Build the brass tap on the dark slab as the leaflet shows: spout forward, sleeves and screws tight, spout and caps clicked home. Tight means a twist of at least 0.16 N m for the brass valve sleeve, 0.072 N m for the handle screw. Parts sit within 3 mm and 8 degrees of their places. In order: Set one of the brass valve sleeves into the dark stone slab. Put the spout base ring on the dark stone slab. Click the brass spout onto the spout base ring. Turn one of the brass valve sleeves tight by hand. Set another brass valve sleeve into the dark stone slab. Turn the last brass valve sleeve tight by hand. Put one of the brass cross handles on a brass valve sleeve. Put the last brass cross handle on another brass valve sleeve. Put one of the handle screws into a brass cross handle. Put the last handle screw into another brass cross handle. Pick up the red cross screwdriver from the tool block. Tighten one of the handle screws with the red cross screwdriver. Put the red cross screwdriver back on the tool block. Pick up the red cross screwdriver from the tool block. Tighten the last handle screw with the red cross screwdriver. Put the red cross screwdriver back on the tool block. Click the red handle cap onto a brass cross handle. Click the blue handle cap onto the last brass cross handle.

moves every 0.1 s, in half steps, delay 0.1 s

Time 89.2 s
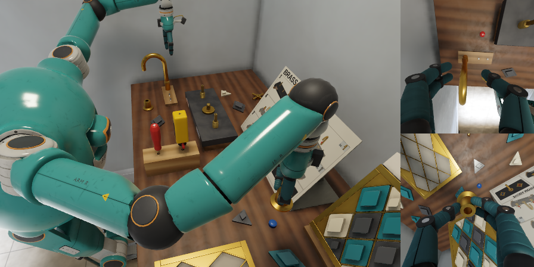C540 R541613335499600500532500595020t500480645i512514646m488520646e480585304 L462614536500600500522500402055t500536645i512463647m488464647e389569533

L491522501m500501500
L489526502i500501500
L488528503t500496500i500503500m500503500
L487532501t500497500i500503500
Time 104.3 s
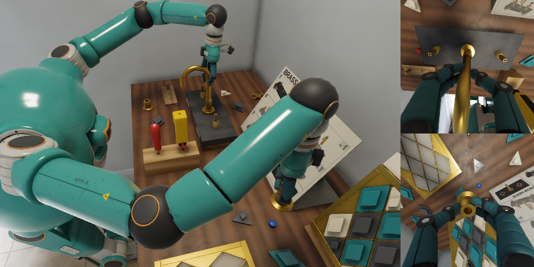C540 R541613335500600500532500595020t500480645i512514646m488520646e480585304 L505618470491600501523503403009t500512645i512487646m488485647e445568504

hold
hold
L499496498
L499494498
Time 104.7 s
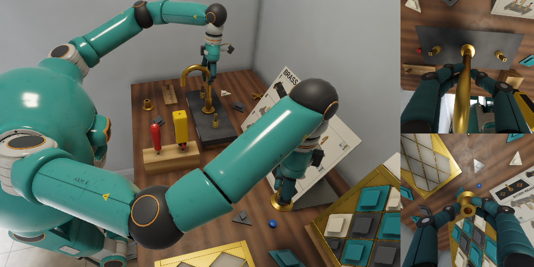C540 R541613335499600500532500595020t500480645i512514646m488520646e480585304 L505618470490600501523504403009t500512645i512487646m488485647e445568504

L500490500
L501488502
L500486500
L500484500
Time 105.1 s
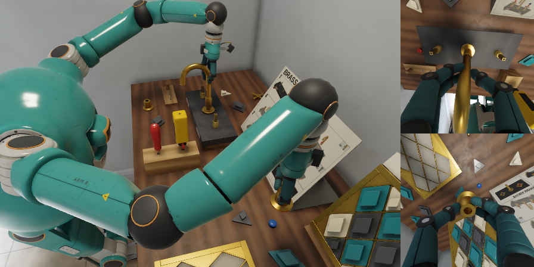C540 R541613335499600500532500595020t500480645i512514646m488520646e480585304 L505617470490600501523503403009t500512645i512487646m488485647e445567504

L500484500
L499486498
L499490498
hold
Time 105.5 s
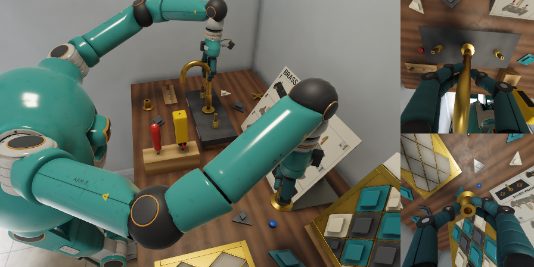C540 R541613335499600500532500595020t500480645i512514646m488520646e480585304 L505614470490600501523503403009t500512645i512487646m488485647e445566503

L500496500
hold
hold
hold
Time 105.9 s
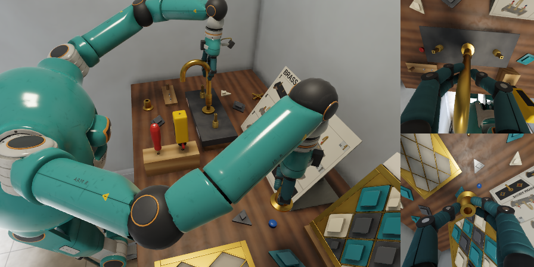C540 R541613335499600500532500595020t500480645i512514646m488520646e480585304 L505613470490600501523503403009t500512645i512487646m488485647e445566503

L497500499
hold
L497500499
L497502499
L497504499
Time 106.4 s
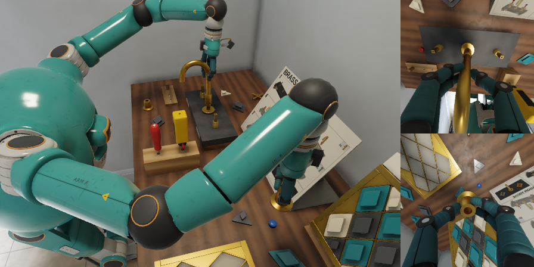C540 R541613335499600500532500595020t500480645i512514646m488520646e480585304 L505614470490600501523503403009t500512645i512487646m488485647e445566503

L500504500
L500506500
L500508500
L500508500
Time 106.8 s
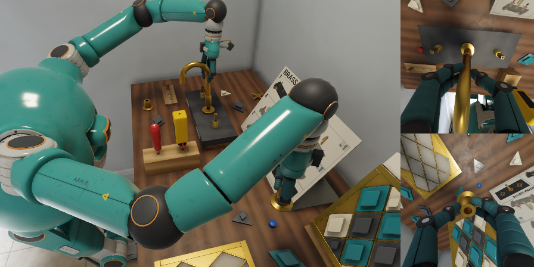C540 R541613335499600500532500595020t500480645i512514646m488520646e480585304 L505616470490600501523504403009t500512645i512487646m488485647e445567504

L501506502
L501506502e498498501
L500506500
L499506498
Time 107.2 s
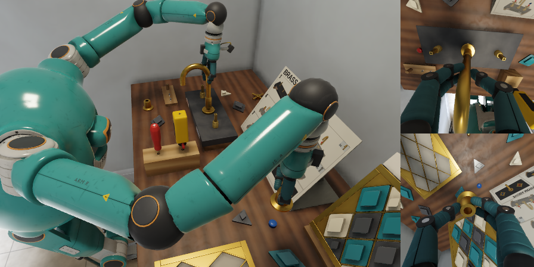C540 R541614335499600500532500595020t500480645i512514646m488520646e480586304 L505618470490599501523504403009t500512645i512487646m488485647e445567504

L499502498
L497506499
L498506501
L500506500
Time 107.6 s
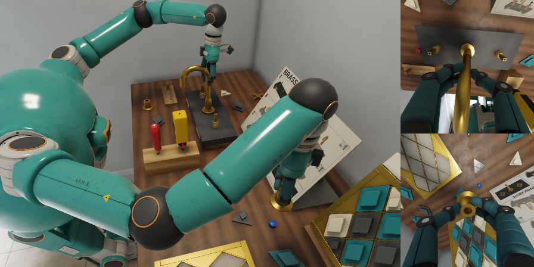C540 R541613335499600500532500595020t500480645i512514646m488520646e480585304 L505619470490600501523504403009t500512645i512487646m488485647e445568504

L500504500
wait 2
L500502500
hold
L500504500i500518492
L500508500
L500510500
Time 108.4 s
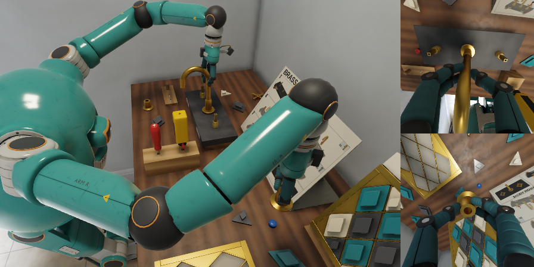C540 R541613335499600500532500595020t500480645i512514646m488520646e480585304 L505620470491600501523503403009t500512645i512487646m488485647e445568504

L497514499
L497516499
L497518499
L497520499
L497522502
Lt500474485i500519491m500521491
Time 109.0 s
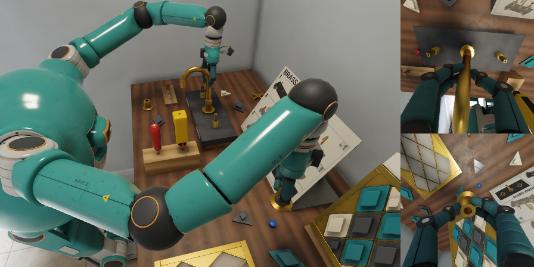C540 R541613335499600500532500595020t500480645i512514646m488520646e480585304 L505621470491600501523503403009t500512645i512486645m488485646e445568504

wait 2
L497520502
hold
L497518502
hold
L497514502
L497510502
L497506502
L497502502
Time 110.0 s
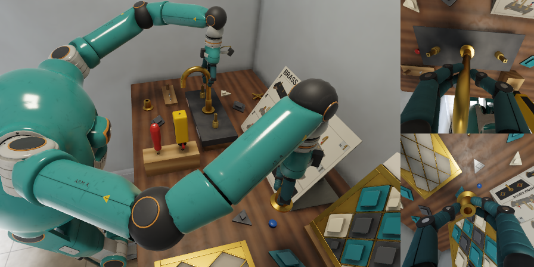C540 R541613335499600500532500595020t500480645i512514646m488520646e480585304 L505620470490600501523504403009t500512645i512486645m488484646e445568504

L497498502
L497494502
L497492502
L495490503
L495488503
L495486503
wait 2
L494488501
L496490500
L496494500
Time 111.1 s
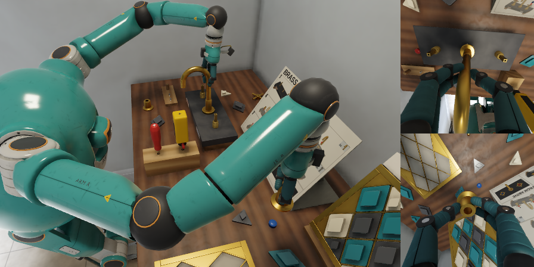C540 R541613335499600500532500595020t500480645i512514646m488520646e480585304 L505620470490600501523503403009t500512645i512486645m488485647e445568504

L496498500
L496502500
L494508501
L495512503
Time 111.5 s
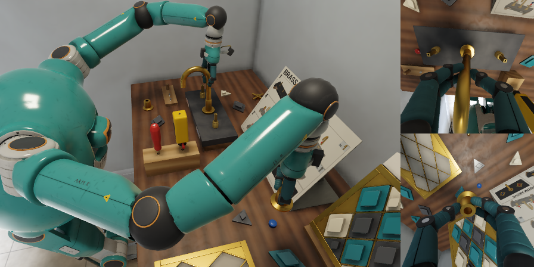C540 R541613335499600500532500595020t500480645i512514646m488520646e480585304 L505620470491600501523503403009t500512645i512486645m488485646e445568504

L497516502
L497520502
L495524503
L495528503
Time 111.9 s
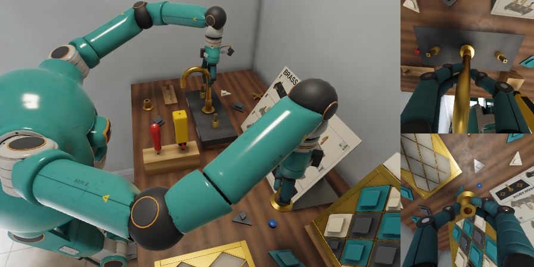C540 R541613335499600500532500595020t500480645i512514646m488520646e480585304 L505621470491600501523503403009t500512645i512486645m488485646e445569505

L495530503
Rt500526488i500485494 L495532503
L497532502
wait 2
L495524503
L495516503
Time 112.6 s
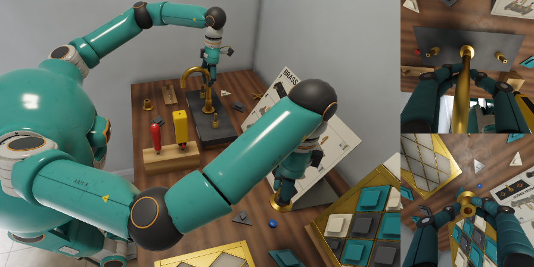C540 R540613335499600500532500595020t500480645i512514646m488520646e480586304 L505621470491600502523504403009t500511644i512485645m488484646e445569504

L495510503
L494508501t500481491i500515495m500516494
L495506503t500493497i500505498m500506498
L497504502t500501500i500499500m500499500
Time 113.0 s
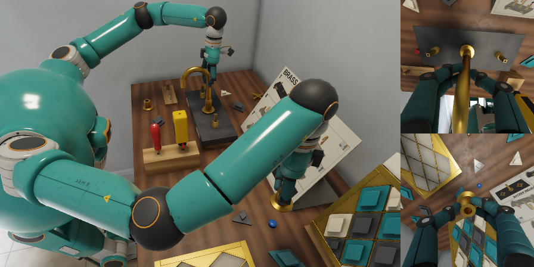C540 R541613335499600500532500595020t500480645i512514646m488520646e480585304 L505620470491600501523504403010t500512645i512486645m488484646e445569504

Lt500502500i500498500m500498500
L496504500500500500500t500502500i500496500m500497500
Lt500503500i500496500m500496500
Lt500514500i500487501m500489500
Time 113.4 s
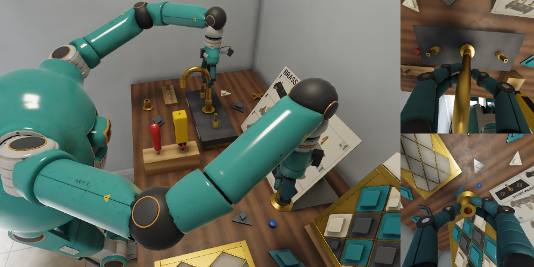C540 R541613335499600500532500595020t500480645i512514646m488520646e480585304 L505621470491600501523504403017t500515645i512482645m488481646e445569505

Lt500524500i500478501m500485500
Lt500518500i500484501m500488500
Lt500509500i500494500
Lt500501500
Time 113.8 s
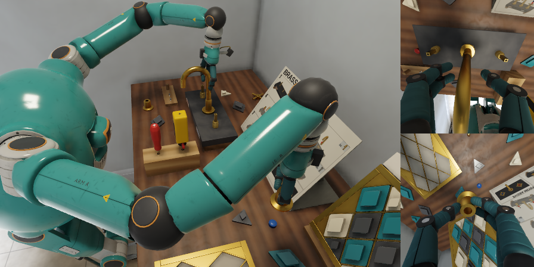C540 R541613335499600500532500595020t500480645i512514646m488520646e480585304 L505621470491600501523504403053t500536645i512464646m488467646e445569505

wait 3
L501500502t500501500i500499500m500499500
L508494502501500497500
L517486502499500494500t500502500i500498500m500498500
L524476505497500488500
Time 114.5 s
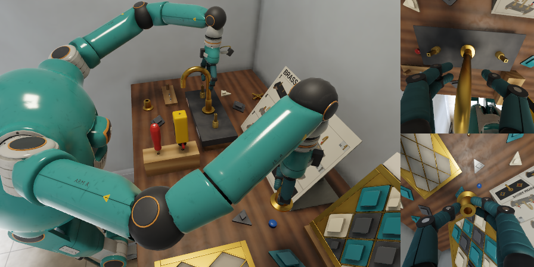C540 R541613335499600500532500595020t500480645i512514646m488520646e480585304 L506620470492600501523503403053t500536645i512465646m488466646e445568504

L528470512499500487500t500502500m500498500e495482499
L526466517499498491500m500498500
L524468516
L519474517499498498500
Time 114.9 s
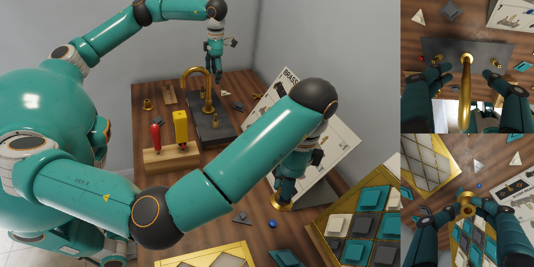C540 R541613335499600500532500595020t500480645i512514646m488520646e480585304 L512613473499600500524500403056t500538645i512464646m488464646e445565503

L514480515
hold
L501498502
L500500500
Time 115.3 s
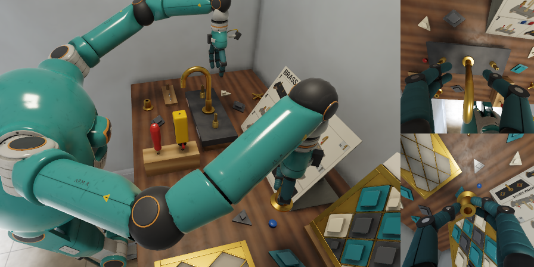C540 R541613335499600500532500595020t500480645i512514646m488520646e480585304 L514610475500600500525500403057t500538645i512464646m488464646e445565502

hold
L499500503500498500500i500499500
R497500506500494500500e497494499 L496498514500494500500
R494502513500488500500 L491494528500490500500t500501500i500498500m500499500
R489504520500484500500e494490494 L485494541500486500500
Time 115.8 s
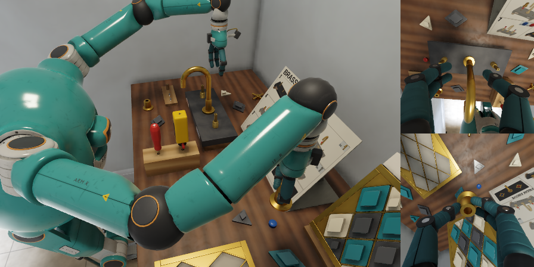C540 R540613336500600500527500596020t500480645i512514646m488520646e480584304 L513608478500600500529500404057t500538645i512463646m488463646e444564503

R483510526500478500500e495490491 L478500550501482502500
R481506530500474500500e493486492 L472496556500478500500m500499500
R480508533500472500500e495486496 L469494558500476500500
R480508537500472500500e496486498 L469498558500476500500
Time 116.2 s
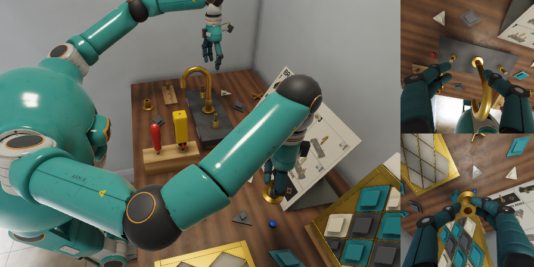C540 R536615342500600500509500600020t500480645i512514646m488520646e479582302 L508608490500600500544500410059t500538645i512462646m488463646e437563510

R479510540500472500500e498488501 L470502552500476500500
R479510540500472500500e499488503 L468502544500476500500
R481506539502470499500e500484504 L464502537500476500500
R480510537501472502500 L453514530501476502500
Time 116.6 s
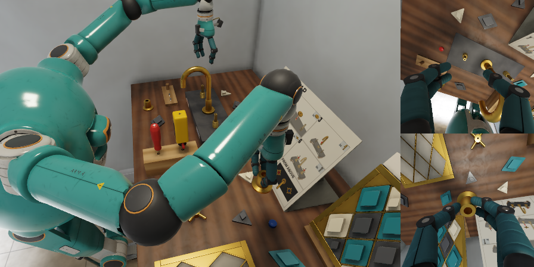C540 R532618351500600499487501599020t500480645i512514646m488520646e479579303 L501609500500600500559500419059t500538645i512462646m488463646e429564517

R479504540500472500500 L443514522500476500500
R479504543502470499500 L435518515500476500500
R477506544503470501500 L430520511500476500500
R477506544501472502500 L428524503500476500500
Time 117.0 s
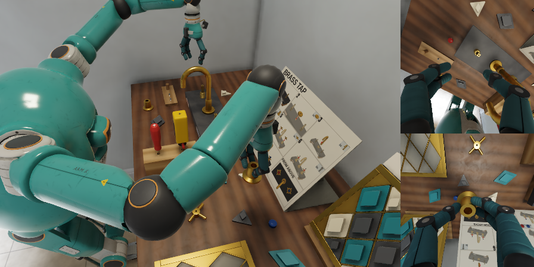C540 R527619360500600500466500594020t500480645i512514646m488520646e480580305 L487612504501600500573500432059t500538645i512462646m488463646e416565525

R479506547500472500500 L424530496499476503500
R479506547500472500500 L424534494499474503500
R479508547500472500500e509498523 L426532493498474501500
R481508551500472500500 L428530492500476500500
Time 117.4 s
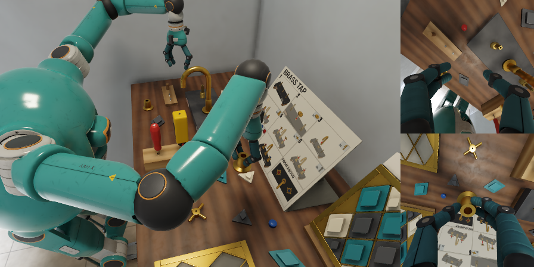C540 R522621371500600500446500584020t500480645i512514646m488520646e482581310 L470619503500600500585500447059t500538645i512462646m488463646e401567531

R483506554500472500500 L431530494500476500500
R485510558500472500500 L438534497498476501500
R486506559500470500500 L442532497498476501500
R487506561500470500500 L444534496498476501500
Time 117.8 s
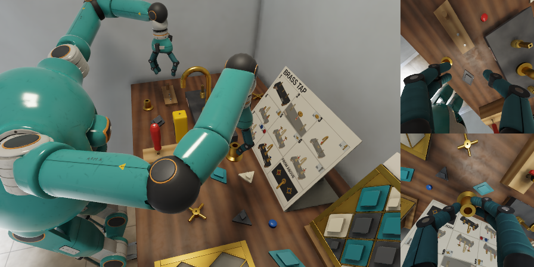C540 R519622383500600500429500571020t500480645i512514646m488520646e486582319 L456626502500600500593500463059t500538645i512462646m488463646e388569533

R488508563500472500500 L441538495500476500500
R492508565502472499500 L442542497501476502500
R494504564502472499500 L445542498498476501500
R493504560500474500500 L451542496498478501500
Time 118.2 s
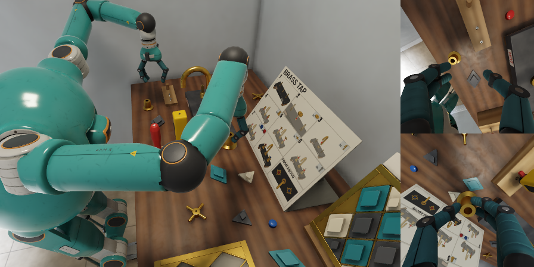C540 R517624397500600500416500554020t500480645i512514646m488520646e488583330 L444635501500600500598500481059t500538645i512462646m488463646e377570533

R492506553500476500500e504496546 L458538492500480500500t500499500i500500501m500501500
R494506541500482500500 L467530492500484500500
R496502528502486499500 L476520495500490500500i500501500
R496500514 L489510497500494500500
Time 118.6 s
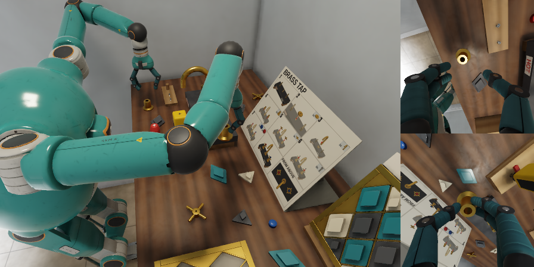C540 R516625406500600500409500541020t500480645i512514646m488520646e489583338 L436642499500600500600500493058t500538645i512462647m488463646e370571532

R498498504500498500500
hold
hold
R498500508500494500500 L498506501500498500500
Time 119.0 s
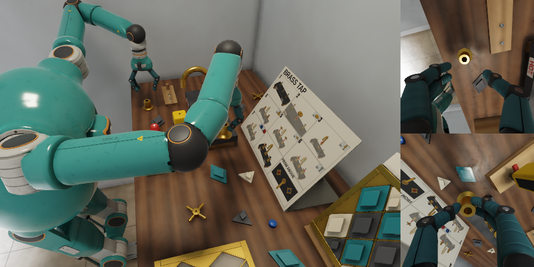C540 R515625407500600500408500540020t500480645i512514646m488520646e489582339 L436642499500600500600500494057t500538645i512463646m488463646e370571532

R498502517500486500500 L497514502500496500500
R497502527500478500500 L496520505500492500500t500496500i500503500m500503500
R497504534500470500500 L496524505500490500500t500498500i500502500m500502500
R497506539500468500500 L496526505500490500500t500497500i500503500m500503500
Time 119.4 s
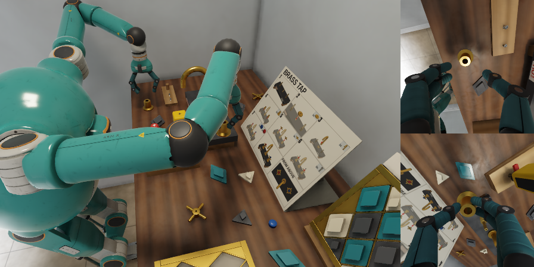C540 R515625412500600500403500525020t500480645i512514646m488520646e489583344 L435646500500600500600500500054t500536645i512465646m488465646e370571532

R497508541500466500500 L497526502500490500500t500499500i500501500m500501500
R497506541502464499500 L497526502500490500500t500500501
R497504541502466499500 L495526503500488500500t500500501
R497504541499468498500 L495520503500490500500t500501500
